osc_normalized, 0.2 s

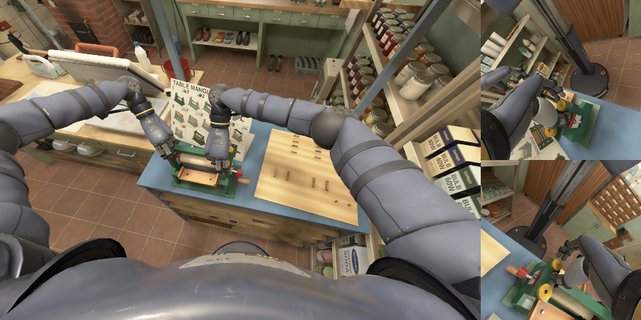R 425 80 221, 0 0 -100, -100 6 0, 35, tips 15 22 124, 24 72 126, 6 72 126, -10 40 66, -21 39 60. L 460 308 221, 0 0 -100, 75 66 -1, 35, tips 14 -22 125, 23 -72 125, 6 -72 125, -10 -41 66, -21 -39 60. Base. Camera 117 7 746, 52 3 -85, 6 -100 0

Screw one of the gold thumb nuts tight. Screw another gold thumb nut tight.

[0.000, 0.000, 0.000, 0.000, 0.000, 0.000, 0.27, 0.000, 0.000, 0.000, 0.000, 0.000, 0.000, 0.000, 0.000, 0.000, 0.000, 0.000, 0.000, 0.000, 0.000, 0.000, 0.001, -0.002, 0.001, 0.003, -0.010, 0.016, 0.27, 0.000, 0.000, 0.000, 0.000, 0.000, 0.000, 0.000, 0.000, 0.000, 0.000, 0.000, 0.000, 0.000, 0.000, 0.000, 0.000, 0.000, 0.000]
